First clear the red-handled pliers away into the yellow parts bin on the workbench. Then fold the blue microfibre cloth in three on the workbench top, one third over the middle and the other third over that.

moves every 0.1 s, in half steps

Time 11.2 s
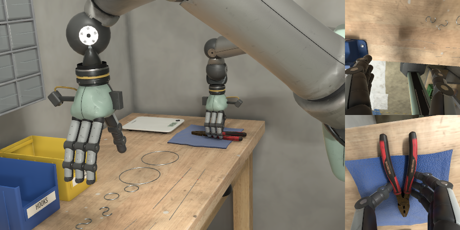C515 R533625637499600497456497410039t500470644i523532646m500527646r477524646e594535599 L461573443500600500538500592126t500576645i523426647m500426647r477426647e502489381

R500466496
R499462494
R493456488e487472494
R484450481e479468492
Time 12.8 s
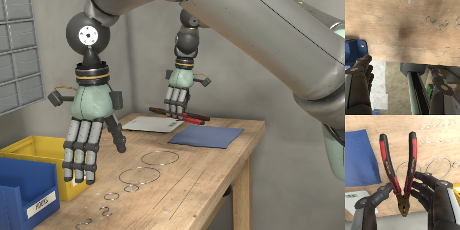C515 R496592594482598499460492409039t500470644i523532646m500527646r477524646e583515591 L461573443500600500538500592126t500576645i523426647m500426647r477426647e502489381

R430482420501498513500
R428482421501498513500
R427482422502500515500
R424484426503502517500
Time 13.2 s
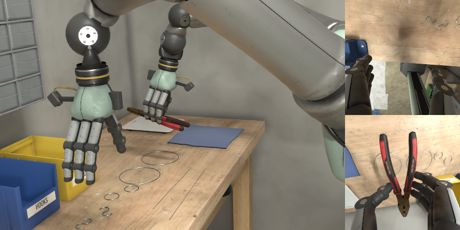C515 R479589577472596501461489408039t500470644i523532646m500527646r477524646e573514586 L461573443500600500538500592126t500576645i523426647m500426647r477426647e502489381

R423486427503502517500e445496465
R421490428504502519500e442496460
R419490429504502519500
R418492432504502519500
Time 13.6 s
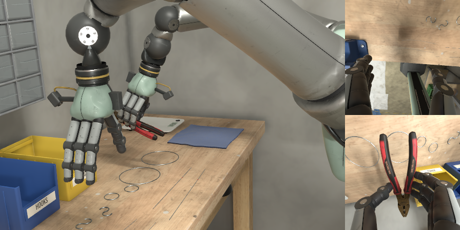C515 R461587561460592504461487409039t500470644i523532646m500527646r477524646e561514578 L461574443500600500538500592126t500576645i523426647m500426647r477426647e502489381

R418492435504502519500
R419494436504502519500
R420492438504502519500
R423492441505502516500
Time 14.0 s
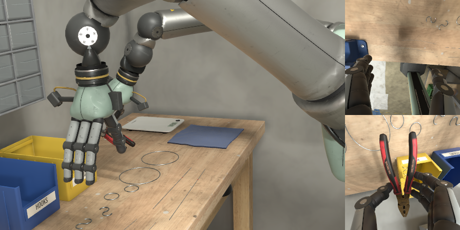C515 R442587547449586507462484409039t500470644i523532646m500527646r477524646e549516567 L461574443500600500538500592126t500576645i523426647m500426647r477426647e502489381

R436492450504502514500
R448494459503500512500
R462494471502500511500
R476494482502502508500
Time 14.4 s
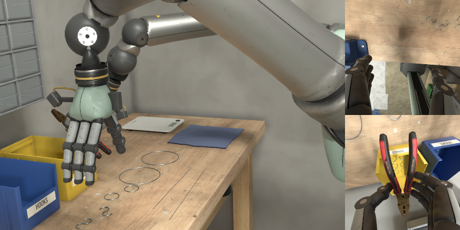C515 R429586537442581509462483409039t500470644i523532646m500527646r477524646e541519557 L461574442500600500538500592126t500576645i523426647m500426647r477426647e503489381

R489494493
hold
hold
hold
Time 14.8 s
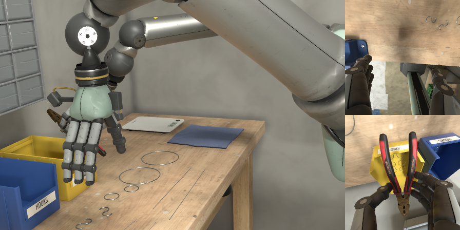C515 R427586536441580510462483409039t500470644i523532646m500527646r477524646e539519556 L461574443500600500538500592126t500576645i523426647m500426647r477426647e503489381

hold
hold
R506496503
hold
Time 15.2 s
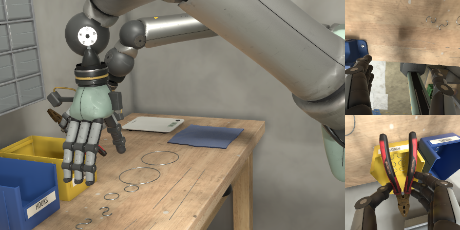C515 R428586537441580510462483409039t500470644i523532646m500527646r477524646e540519556 L461574443500600500538500592126t500576645i523426647m500426647r477426647e503489381

hold
hold
hold
Re493530504
Re492550510
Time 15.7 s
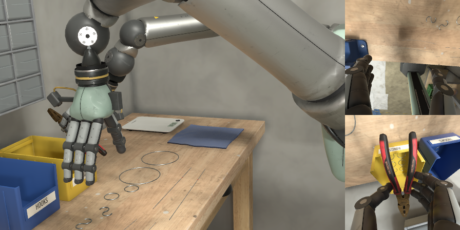C515 R428586537441580510462483409039t500470644i523532646m500527646r477524646e539521557 L461574443500600500538500592126t500576645i523426647m500426647r477426647e502489381

R504498502e492552507
R502496499e494548501
Re492550498
Re494548497
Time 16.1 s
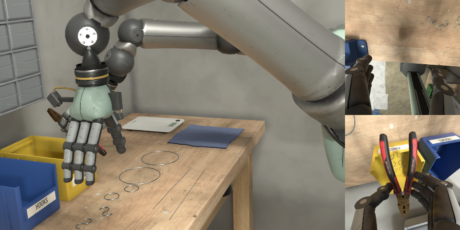C515 R428586537441580510462483409039t500470644i523532646m500527646r477524646e538532558 L461574443500600500538500592126t500576645i523426647m500426647r477426647e502489381

R503494498e493548492
Re493548492
Re494548490
R502494499499498503500e493560488
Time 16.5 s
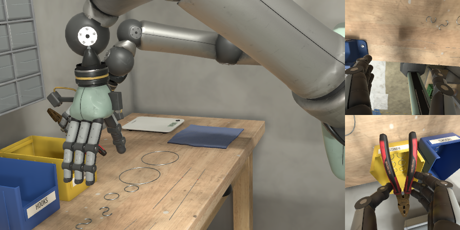C515 R428586537441580510462483409039t500470644i523532646m500527646r477524646e537538558 L461574443500600500538500592126t500576645i523426647m500426647r477426647e502489381

Re491576480
Re491558477
R503494501e492540479
R504496500e493542476
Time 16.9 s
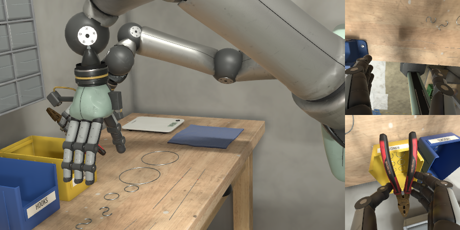C515 R427586537441580509463483409039t500470644i523532646m500527646r477524646e536552555 L461574443500600500538500592126t500576645i523426647m500426647r477426647e503489381

Re493542472
R503494498e493536472
Re494532474
R504494500501502502500e495534473
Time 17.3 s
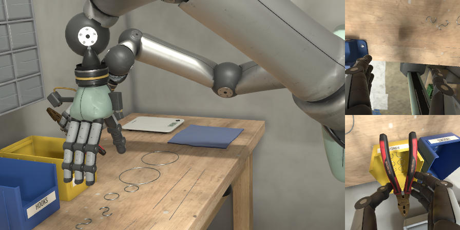C515 R427586537441580509463483409039t500470644i523532646m500527646r477524646e534560549 L461574443500600500538500592126t500576645i523426647m500426647r477426647e503489381

Re496534470
R504496500e497534467
R493502504500500500500e497516479
R476510510499500498500e495490496
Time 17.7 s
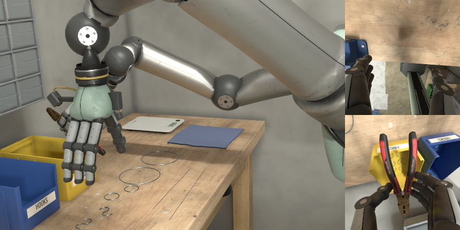C515 R427586537441580509462483409039t500470644i523532646m500527646r477524646e534567543 L461574443500600500538500592126t500576645i523426647m500426647r477426647e503489381

R461516516498500497500e490466499
R452518521500500496500
R449520523500498496500
R447518524498498497500
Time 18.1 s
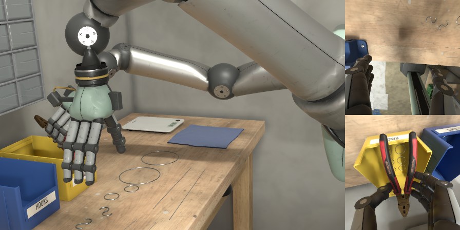C515 R416592541445583508462483409039t500470644i523532646m500527646r477524646e531556541 L461574443500600500538500592126t500576645i523426647m500426647r477426647e503489381

R455518522e478424455
R467522519500502500500e483448452
R484536512502500499500e491478461
R498542504503500498500e495508475
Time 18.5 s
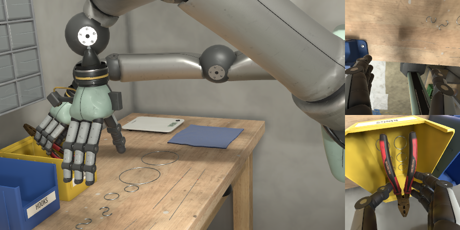C515 R407599544447585506462483409039t500470644i523532646m500527646r477524646e527545532 L461573442500600500538500592126t500576645i523426647m500426647r477426647e503489381

R503542505e499536487
R505542504503500501500e500540488
R505536501504500502500e501536490
R506530499505502504500e499530491
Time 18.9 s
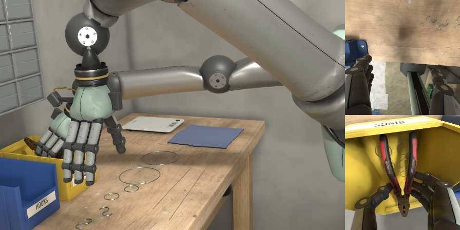C515 R407609544448585508462485409039t500470644i523532646m500527646r477524646e527552529 L461574443500600500538500592126t500576645i523426647m500426647r477426647e503489381

R507520500e500524493
R512508500
hold
hold
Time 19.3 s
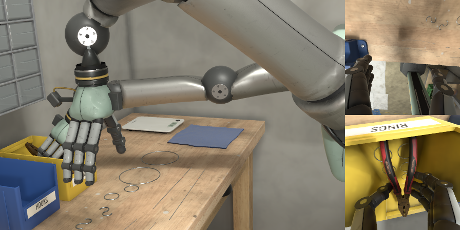C515 R407613545447584510462486409039t500470644i523532646m500527646r477524646e528558529 L461574442500600500538500592126t500576645i523426647m500426647r477426647e503489381

hold
hold
R508496498t500523493i500489498m500487497r500487497
Rt500508498i500496499m500495499r500496499
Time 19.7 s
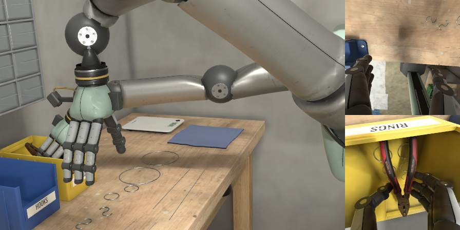C515 R406613544447584510462486409039t500470644i523532646m500527647r477524647e528558529 L461574443500600500538500592126t500576645i523426647m500426647r477426647e503489381

Rt500499500i500501500m500501500r500501500
hold
Rt500499500i500501500m500501500r500501500
R510500501t500495500i500504500m500506500r500507500
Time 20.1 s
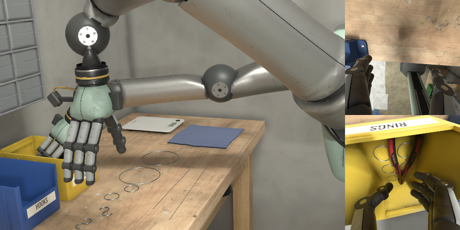C515 R406612544446584510462486409041t500469644i523533646m500528647r477525647e528557529 L461573442500600500538500592126t500576645i523426647m500426647r477426647e503489381

Rt500493500i500507500m500508500r500511500
Ri500506500
Ri500503500
Ri500499500m500502500
hold
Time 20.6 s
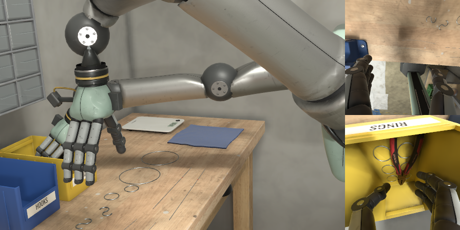C515 R406613544447584510462486409054t500463644i523538646m500535646r477536647e528556529 L461574443500600500538500592126t500576645i523426647m500426647r477426647e502489381

Ri500497500
hold
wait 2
R524492493e510538522
R540488486e523578535
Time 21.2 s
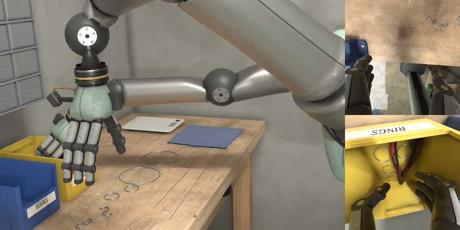C515 R409612544447584510461487409055t500463644i523536646m500535646r477536647e529560531 L461574442500600500538500592126t500576645i523426647m500426647r477426647e502489381

R548492483
R540492486
R524492490499498498500
hold
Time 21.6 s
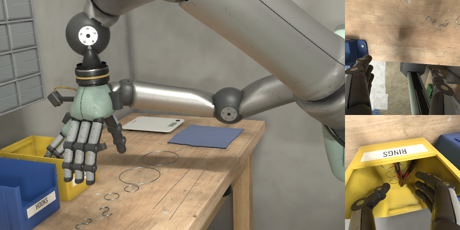C515 R415610541447584510462486409055t500463644i523536646m500535646r477536647e534574535 L461573443500600500538500592126t500576645i523426647m500426647r477426647e502489381

hold
hold
hold
R505492501 L504492502
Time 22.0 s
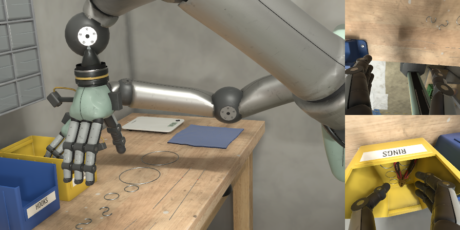C515 R415610541447584510462487409055t500463644i523536646m500535646r477536647e533573535 L461573443500600500538500592126t500576645i523426647m500426647r477426647e502489381

R505484501e498484501 L504484500e497488506
R504472500e500470500 L504474500e496474505
R504462500e498458501 L503464501e494464506
R504454500e497452499 L503454501e497460506
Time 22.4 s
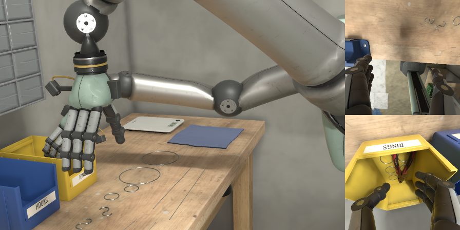C515 R415604541447584510462486408055t500463644i523536646m500535646r477536647e534569534 L461567442500600500538500592126t500576645i523426647m500426647r477426647e503484381

R505448501e496450500 L504446502e500458507
R504450500e496450500 L504450502e498458508
R504458502e498452501 L503458501e497460506
R503460501e498454501 L503460501e497462506
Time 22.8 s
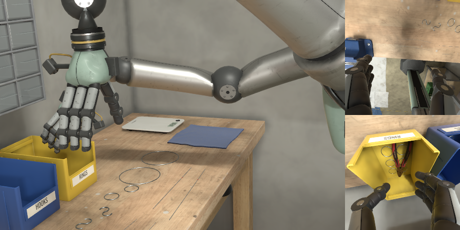C515 R415594541447584510462486409055t500463644i523536646m500535646r477536647e533559534 L461557442500600500538500592126t500576645i523426647m500426647r477426647e503475381

R503460501e498456501 L503462501e497464506
R504462500e498456501 L503462501e497464506
R505460501e498456501 L504460502e497462506
R505458501e497456499 L505458501e495462507
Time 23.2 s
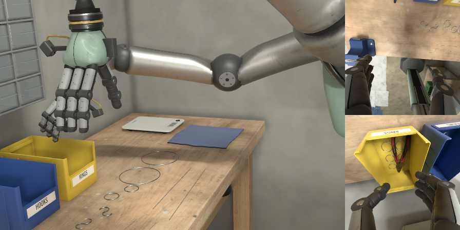C515 R415586541447584510462487409055t500463644i523536646m500535646r477536647e533551535 L461549443500600500538500592126t500576645i523426647m500426647r477426647e503466381

R504456500e497454499 L505456501e497462506
R504462500e498456501 L503464501e494464506
R503460501e498454501 L503462501e495462507
R504458502e498452501 L503458501e497462506
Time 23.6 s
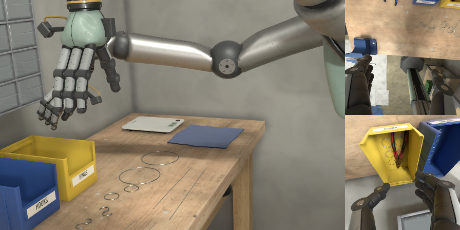C515 R415577541447584510462486409055t500463644i523536646m500535646r477536647e533543534 L461540442500600500538500592126t500576645i523426647m500426647r477426647e503458381

R504460500e498454501 L504458502e497462506
R505460501e498454501 L505460501e495462507
R505458501e497454499 L504460500e495462507
R505456501e497452499 L503458501e497462506
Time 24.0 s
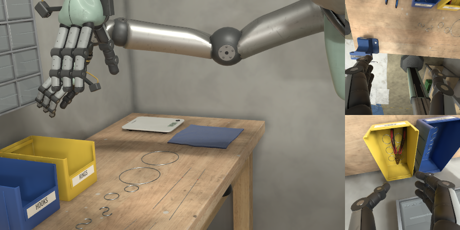C515 R415568541447584510462487409055t500463644i523536646m500535646r477536647e533534535 L461532442500600500538500592126t500576645i523426647m500426647r477426647e503449381

R504460500e497454499 L503460501e495462507
R503458501e497452499 L504458502e495460507
R504460500e498452501 L504460502e495462507
R504466500e498456501 L505466501e494464506
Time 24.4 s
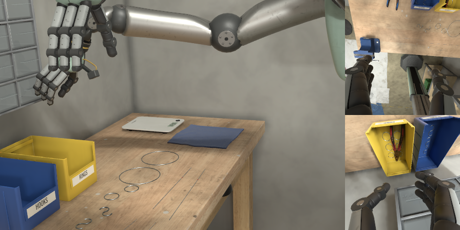C515 R415560541447584510462487409055t500463644i523536646m500535646r477536647e533526534 L461523443500600500538500592126t500576645i523426647m500426647r477426647e503441381

R505474501e498462501 L504476500e493472504
R505486501e498476501 L503488501e493486504
Re498486501
hold
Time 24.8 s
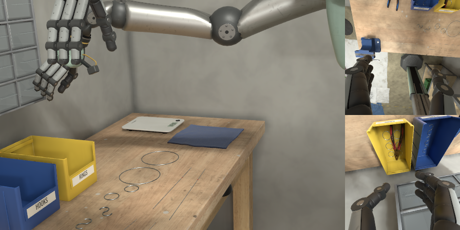C515 R415558541447584510462486409055t500463644i523536646m500535646r477536647e534521535 L461521442500600500538500592126t500576645i523426647m500426647r477426647e502437381

hold
L505496501
hold
R512500505t500496500i500504500m500504500r500504500
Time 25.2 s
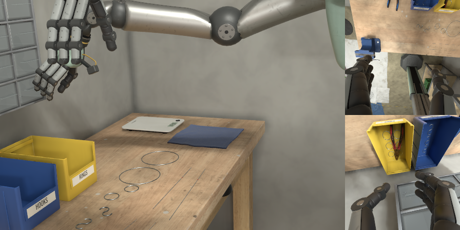C515 R415558541447584510462487408055t500463644i523536646m500535646r477536647e534521535 L461521443500600500538500592126t500576645i523426647m500426647r477426647e502437381

R522504515t500492500i500507500m500508500r500507500
R534510526501498497500t500489500i500510500m500511500r500510500
R545514537499498494500t500488500i500511500m500512500r500512500
R557520546498498492500t500487500i500512500m500512500r500512500
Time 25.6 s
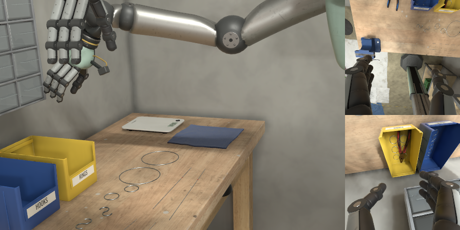C515 R422561548450586509462487408077t500452645i523547646m500547647r477547647e537527537 L461521443500600500538500592126t500576645i523426647m500426647r477426647e502437381

R566522554500496493500t500487500i500512500m500511500r500512500
R575526561499496491500t500490500i500509500m500509500r500509500
R579528563498496489500i500506500
R579528563501496490500
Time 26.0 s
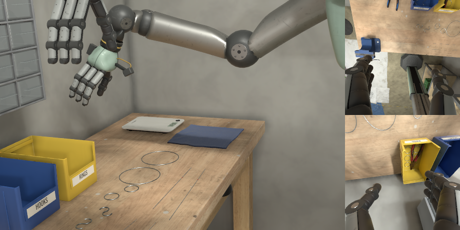C515 R438567561455589507465490407098t500442645i523557647m500557647r477557647e544537541 L461521443500600500538500592126t500576645i523426647m500426647r477426647e502437381

R578528566501496490500
R578528566498496489500
R577528564498496489500
R578528561500496488500
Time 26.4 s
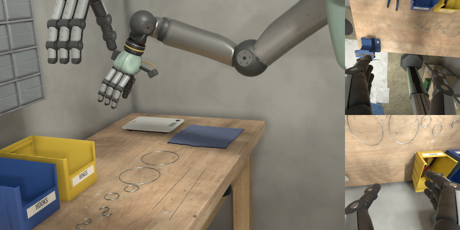C515 R455574575461592506467492406099t500441645i523558647m500558647r477558647e550544542 L461521443500600500538500592126t500576645i523426647m500426647r477426647e502437381

R579528563500496488500
R577528564500496488500
R577528564501496490500e516514504
R579528563501496490500e519518505
